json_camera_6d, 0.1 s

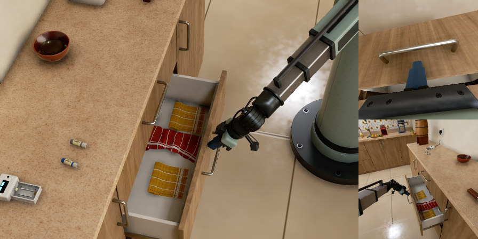R 117 89 1979, -53 41 74, -25 76 -60, 0. Camera 1770, -1 -62 -78
{"arm": {"position": [0.117, 0.089, 1.979], "rotation": [0.811, 0.501, 0.302, -0.245, 0.760, -0.602], "gripper": 0.000}}

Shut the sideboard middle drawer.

{"arm": {"position": [0.077, 0.082, 1.984], "rotation": [0.771, 0.528, 0.356, -0.246, 0.763, -0.598], "gripper": 0.000}}
